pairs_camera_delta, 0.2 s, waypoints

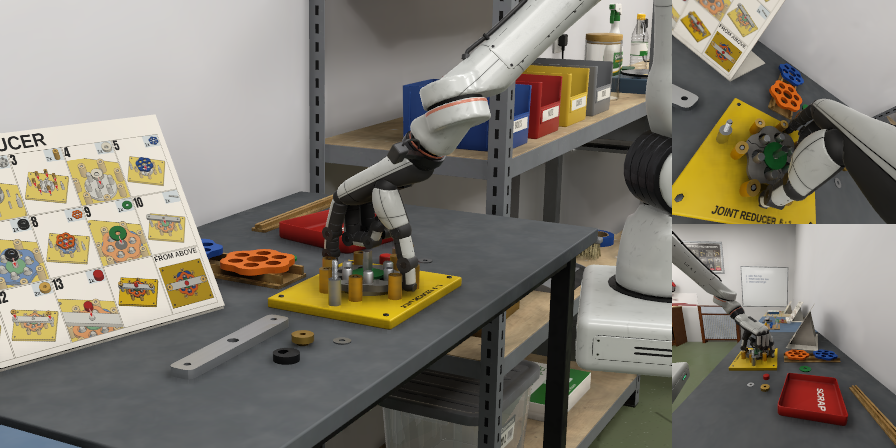R 49 68 1672, 0 97 24, -77 -15 62, 85, tips 21 -6 177, 21 138 178, 9 62 105, -14 57 94, -30 56 84. Base. Camera 501, 0 -97 -24

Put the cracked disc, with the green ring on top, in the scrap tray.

position x=+0 y=+0 z=+0 grip=-7 thumb thumb_x=+0 thumb_y=+4 thumb_z=+0 index index_x=+0 index_y=-6 index_z=+0 middle middle_x=-1 middle_y=+0 middle_z=+0 ring ring_x=+0 ring_y=+0 ring_z=+0 little little_x=+0 little_y=+0 little_z=+0 | base forward=+0 left=+0 turn_left=+0.0
